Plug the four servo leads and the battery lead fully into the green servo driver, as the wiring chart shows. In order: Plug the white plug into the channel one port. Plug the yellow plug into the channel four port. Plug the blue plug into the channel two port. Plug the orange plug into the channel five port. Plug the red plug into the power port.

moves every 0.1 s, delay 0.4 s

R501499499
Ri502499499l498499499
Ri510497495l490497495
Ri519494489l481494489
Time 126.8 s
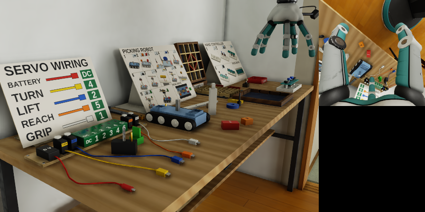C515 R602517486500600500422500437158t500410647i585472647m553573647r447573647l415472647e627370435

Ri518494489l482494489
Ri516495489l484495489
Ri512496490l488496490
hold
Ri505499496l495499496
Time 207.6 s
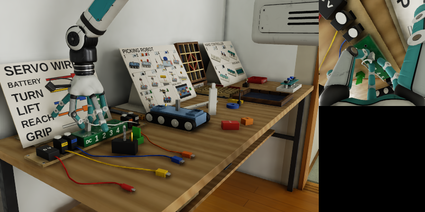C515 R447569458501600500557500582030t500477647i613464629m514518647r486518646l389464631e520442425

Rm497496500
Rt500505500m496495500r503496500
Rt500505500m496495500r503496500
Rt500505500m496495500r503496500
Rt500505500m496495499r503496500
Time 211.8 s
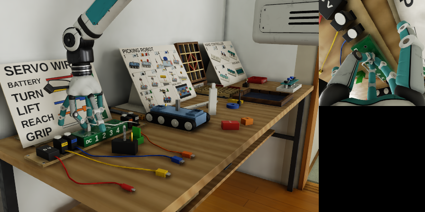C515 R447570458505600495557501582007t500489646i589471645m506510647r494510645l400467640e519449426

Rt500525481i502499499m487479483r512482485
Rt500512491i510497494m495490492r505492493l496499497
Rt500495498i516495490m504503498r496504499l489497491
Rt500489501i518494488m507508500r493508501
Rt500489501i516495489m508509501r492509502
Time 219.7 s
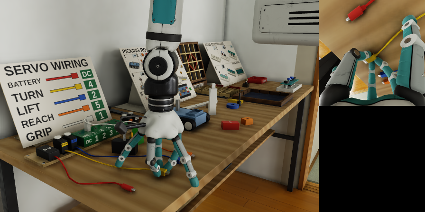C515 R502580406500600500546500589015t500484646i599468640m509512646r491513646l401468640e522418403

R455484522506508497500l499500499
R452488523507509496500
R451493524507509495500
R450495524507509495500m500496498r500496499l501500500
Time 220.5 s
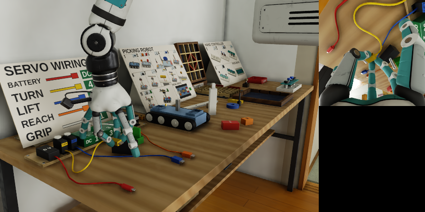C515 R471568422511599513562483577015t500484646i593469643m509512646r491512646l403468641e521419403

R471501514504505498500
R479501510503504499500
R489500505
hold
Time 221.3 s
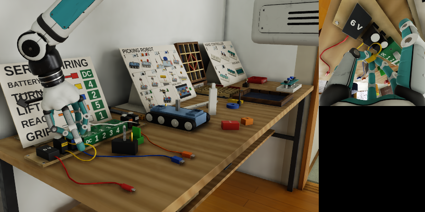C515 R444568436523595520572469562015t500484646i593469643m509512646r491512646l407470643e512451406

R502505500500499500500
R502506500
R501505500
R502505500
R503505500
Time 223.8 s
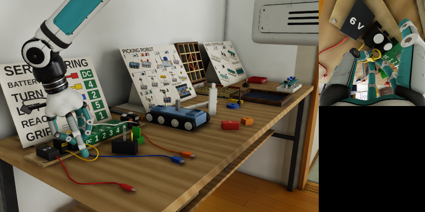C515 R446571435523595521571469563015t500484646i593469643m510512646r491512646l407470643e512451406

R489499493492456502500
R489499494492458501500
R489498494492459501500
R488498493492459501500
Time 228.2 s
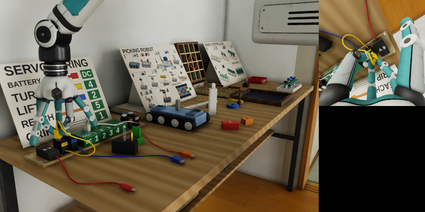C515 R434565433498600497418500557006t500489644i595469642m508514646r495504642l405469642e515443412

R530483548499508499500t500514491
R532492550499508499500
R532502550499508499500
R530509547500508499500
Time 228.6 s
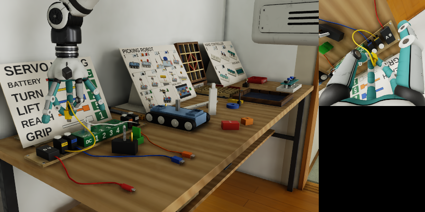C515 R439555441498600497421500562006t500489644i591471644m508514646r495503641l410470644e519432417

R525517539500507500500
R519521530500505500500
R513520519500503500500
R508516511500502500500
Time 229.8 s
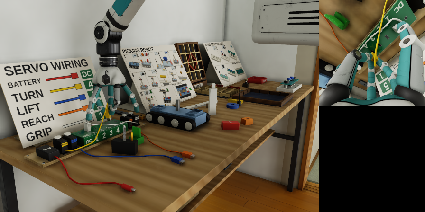C515 R461566477499600495436503576006t500489644i588471645m508514647r495503642l411471645e528437437

Ri514495492l486496492
Ri514495491l486496492
Ri513496491l489497492
Ri511497491l491497492
Rl492497493
hold
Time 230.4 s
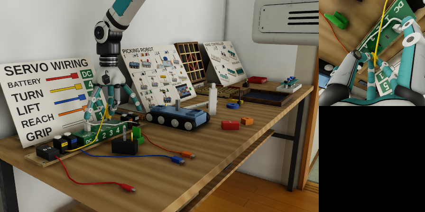C515 R461566477499600495436503576006t500489644i599468639m508514647r495503642l401468639e528437437

hold
hold
hold
R502500499500501503500
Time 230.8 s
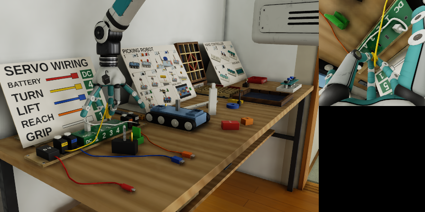C515 R461566477499600495436503576006t500489644i611464630m508514647r495503642l390464631e528437437

R503502499501502505500
R504503499501503506500
R503502499501503506500
R502501500
R502502500
R502503500
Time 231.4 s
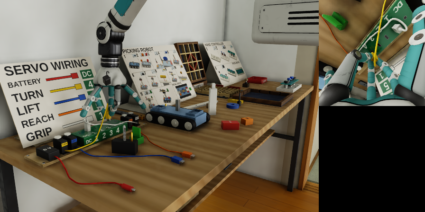C515 R461566477495600496437500577006t500489644i610464630m508514647r495503642l389464630e528436437

R501503500
R501503499
R502504499
hold
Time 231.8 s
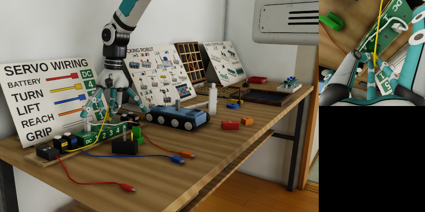C515 R462568477490599497439496579006t500489644i610464630m508514647r495503642l389464630e529434437

hold
R501502499
hold
hold
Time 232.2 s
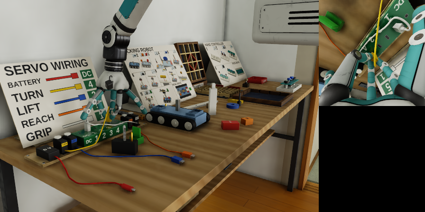C515 R462569477490599497439496579006t500490644i610464630m508514647r495503642l389464630e529435437

hold
R503504498501500501500
R504506497502500503500
R504508497503500504500
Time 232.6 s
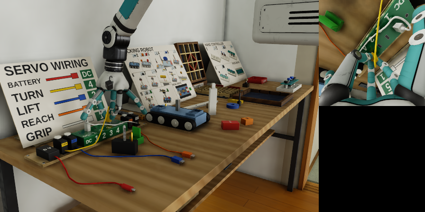C515 R462569477490599497439496579006t500490644i610464630m508514647r495503642l389464630e529436437

R504509497503500503500
R504508497501500502500
hold
hold
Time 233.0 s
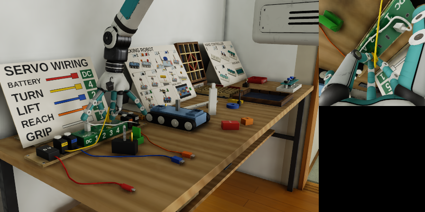C515 R462570477487599499439493579006t500490643i610464630m508515647r495503642l389464630e529435437

hold
R502505498502500499500
R502506497504500499500
R503506496505500499500
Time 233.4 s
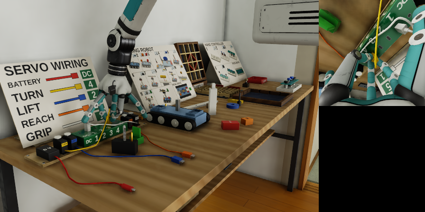C515 R462571476483599501439489579006t500491643i610464630m507515647r495503642l389464630e529434437

R503507496504500499500
R503507496503500499500
hold
hold
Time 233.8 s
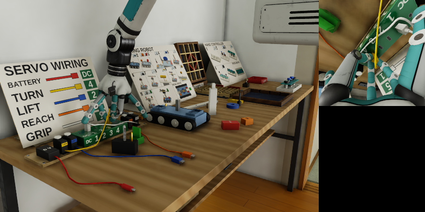C515 R462571476484599504439487578006t500491643i610464630m507516647r495503642l389464630e529433436

hold
R502503499
R501500500
hold
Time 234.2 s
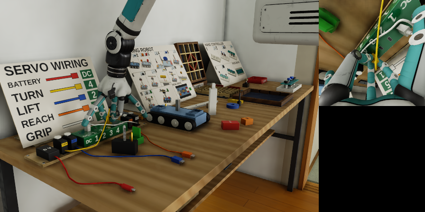C515 R462572476484598509439483578006t500492642i610464630m507517647r494503642l389464630e528432435

hold
Rt500498499m500499498r496506501
Rt500491499m504505500
Rt500490499m504505500
Rt500490499m504505500r496506500
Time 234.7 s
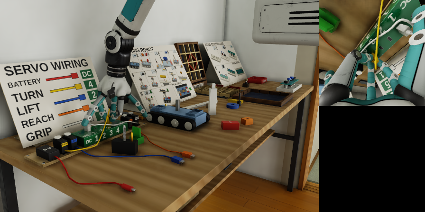C515 R462571476485598509439483578006t500492642i610464630m507517647r494503642l389464630e528432435

Rt500494502m505505500r496506500
Rt500497504m504502500r496508502
Rt500498505m504500500r496509504
hold
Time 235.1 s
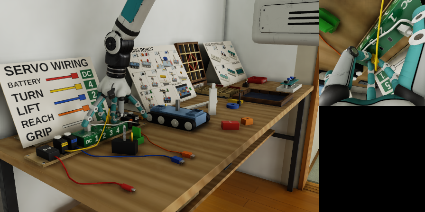C515 R462572476485598509439484578017t500485641i610464630m509520647r491508642l389464630e528433435

Rt500499502m501499500
Rt500498502
Rr500501501
Rt500497503
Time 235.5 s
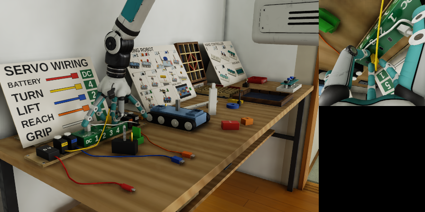C515 R462572476485598509439484578031t500479645i610464630m514523647r486517645l389464630e528433435

R502498500t500498501i502499499m500498500l499500499
R502491500t500499500r501499500
R502482499t500499499i499500502m498496500l499500500
R502475499i501500500l500500501
R503472499r501499500l500500501
R505473496500501500500i501500499
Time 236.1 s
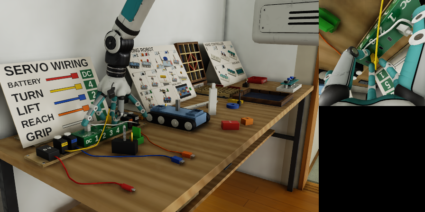C515 R462571476485598509439484578033t500479647i611464630m515522647r485520647l389464630e528432435

R509475491499502500500
R519484480499504499500l499500499
R528494470499508499500
R533502464499517499500
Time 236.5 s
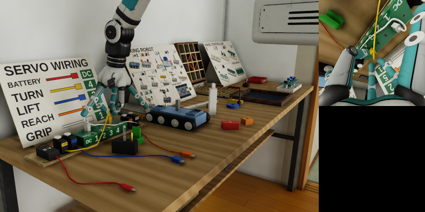C515 R463562476485598509439483578030t500477646i613463629m513518647r486519646l387463629e530425433

R532505464497527499500l498499498
R528506468496534499500
R525507473495539499500
R524508474495543499500l500500499
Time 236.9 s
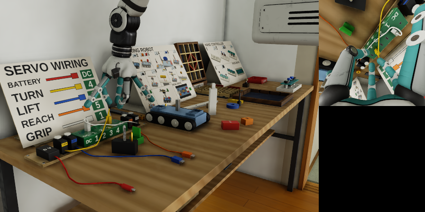C515 R468556470486599509443485581029t500477646i613464629m513518647r487519647l388464630e534415429

R525509473495546498500
R526508472495547498500
R526508472495547499500
R528510470495544499500l500500501
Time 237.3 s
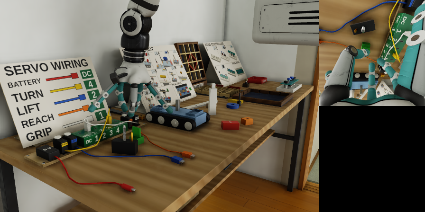C515 R482559454491599509488490599029t500477646i613464629m513518647r487518647l387463629e534409423

R529513469495538499500
R530515468497528500500l500500501
R530517467498516500500
R527516471499508500500
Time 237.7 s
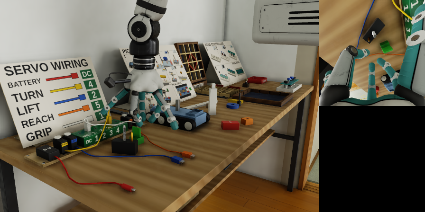C515 R492563442499600505553496585029t500477646i613464629m513518647r487518647l388464629e534408420

R521513479499505500500
R513507488l499500499
R505502495
hold
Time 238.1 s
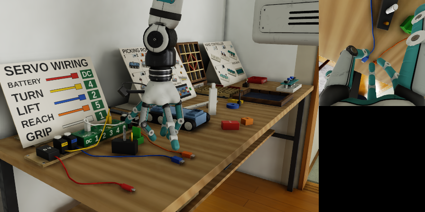C515 R504569428501600501583499555029t500477646i613464629m513518647r487518647l388464630e532409417

R501499500l498499498
hold
hold
Rl499500499
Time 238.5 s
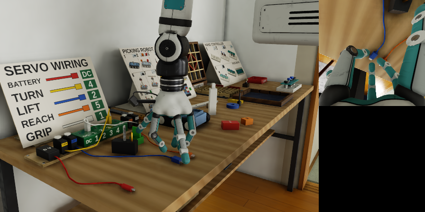C515 R510573422501600500586499551029t500477646i613464629m513518647r487518647l388464630e530411415

hold
hold
R504502501500492501500t500499500m501501500r499501500
R506506502500484501500l498499498
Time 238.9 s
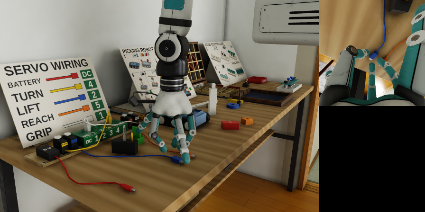C515 R510573422501600500586499552029t500477646i613464629m513518647r487518647l387463629e530411415

R508508502500480500500
R508507503500479500500
R508507503500480500500l500500499
R507507502500483500500
R504509500500490500500
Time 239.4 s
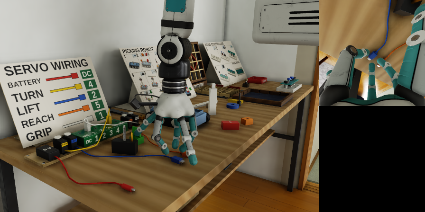C515 R511575423500600500577500564031t500477646i613464629m514519647r486519647l388464630e529412416

R502510498500496500500
R499509497l499500500
R498507496l500500501
R499503497500500501500l500500501
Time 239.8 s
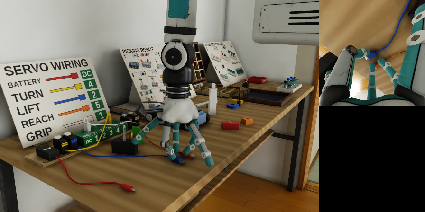C515 R514578424501600500557500582032t500476646i613463628m514519647r486519647l388464630e528415418

hold
hold
Rm501500500
Rt500501500m500499500r501499500
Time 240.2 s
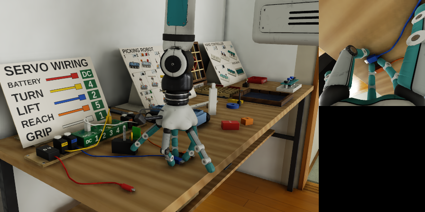C515 R513582423501600500555500583031t500477646i613463628m513519646r486519646l387463629e526418418

Rt500504500m498496500r503496500
hold
Rt500504500
Rt500504500m497496500r503496500
Rt500504500
Rt500504500m497496500r502496500
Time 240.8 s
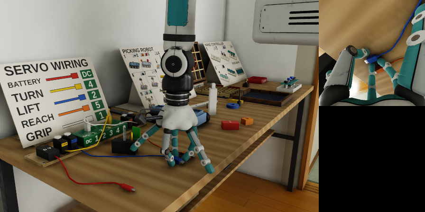C515 R513582422500600500555500583030t500478646i613463628m513519646r487519646l388464630e526418418

Rt500502500m500500501r503496500
Rt500499500r503496500
Rt500501500m500499500r500499500
Rt500505498i497501502m497496498r501498498
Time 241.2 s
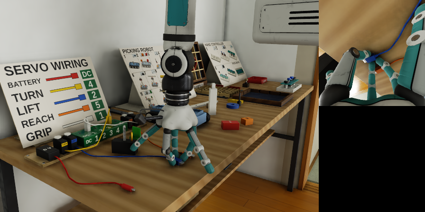C515 R513582422500600500555500583020t500483646i613463628m511515646r490514646l388464630e526418418

Rt500507496i494502505m496495497r501497497l503501503
Rt500506497i494502505l506502505
Rt500506497i494502505r502496498l507502506
Ri494502505l506502505
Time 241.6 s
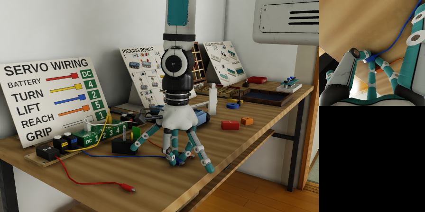C515 R513582422500600500555500583017t500483647i613464629m510514647r492512647l388464630e526418418

Ri494502505l506502504
Ri494502504l504501503
Rt500504499m498497499r502497499l501500501
Rt500501500i501500499m499499500r501499500l498499499
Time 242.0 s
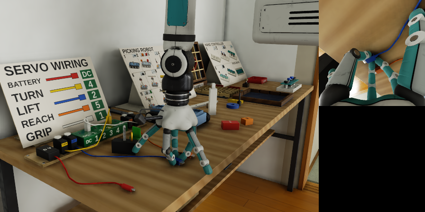C515 R513582422500600500555500583015t500484646i607466634m509513646r491512646l394466635e526418418

Rt500499500i504499497m500501500r500501500l498499498
Rr499501500
Rt500499500m501501500
Rt500498500m501501500r499501500
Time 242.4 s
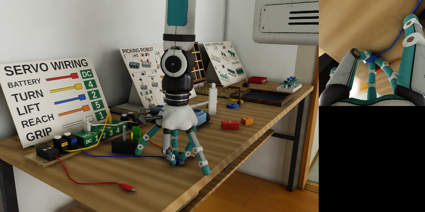C515 R513582422500600500555500583015t500484646i600468639m509514646r492512646l397467638e526418418

Rt500496500m503503500r497503500l496499497
Rt500493500i503499498m504505500r495506500l492498494
Rt500492500i505498497m505506500r494507500l493498495
R501500500t500493501i505498496m505506501r495507501l490497491
Rt500495501i505498496r496505501
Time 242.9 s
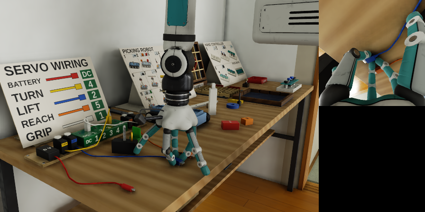C515 R513582422500600500555500583017t500483646i604467636m510514646r491513646l400467640e526418418

Ri503499497m502502501r498502501l494498494
Rt500502499m499498499r501498499l497499497
Rt500511495i501499499m494492496r506492496l502501502
Rt500519490i498500502m490486492r511485492l504501504
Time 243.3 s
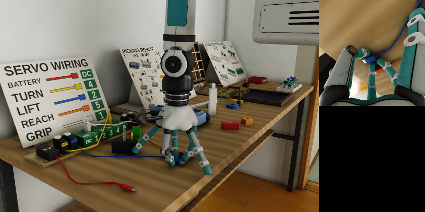C515 R513582422500600500555500583030t500477645i610465632m513519646r487518646l394465635e526418418

Rt500520488i495501504m489485490r511485490l506502505
Rt500511494i492503506m493491494r507491494l506502505
Rt500504498m497495498r502496498l506502505
R501498500t500499502i494502505m501499501r499501501l506502504
